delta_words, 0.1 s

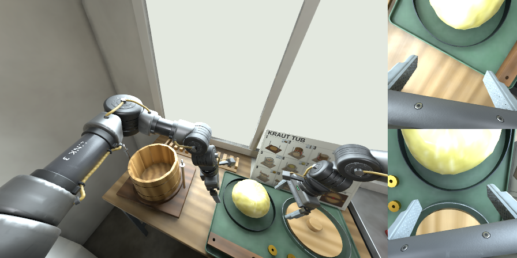R 374 571 238, -27 96 4, 14 0 99, 106. L 101 547 289, 31 95 -3, -9 0 -100, 106. Base. Camera 682, 0 62 79, 100 0 0

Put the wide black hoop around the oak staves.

R right 6 down 38 near 2 cw 8 tipleft 3 L right 24 down 51 away 20 cw 8 tipright 1 B500500500
